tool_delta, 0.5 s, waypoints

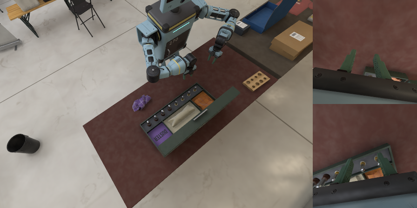R 180 1062 793, 0 100 0, 89 0 46, 60. L 413 1088 976, -16 98 -13, 61 0 -79, 44. Base. Camera 2036, -8 89 45, 100 9 0

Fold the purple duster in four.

R500500500 L500500500 B490464500
